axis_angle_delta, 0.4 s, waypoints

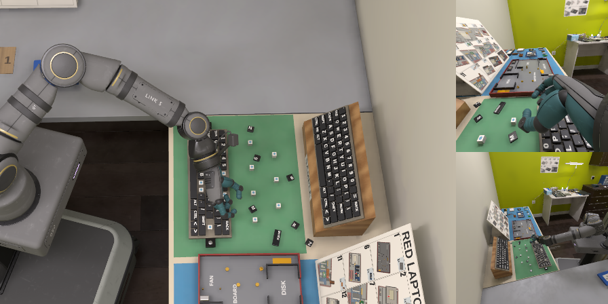R 579 119 78, 74 -5 -67, -7 -100 0, 15, tips 14 20 91, 14 58 92, 5 37 62. Base. Camera 634 -398 1443, -7 43 -90, 97 25 4

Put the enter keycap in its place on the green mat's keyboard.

position: 2.8 -1.5 -0.9; rotation: 0.02 -0.18 0.98 24.2; gripper: 1.5; thumb: 0.0 -0.1 0.0; index: 0.0 0.0 0.0; middle: 0.0 0.0 0.1
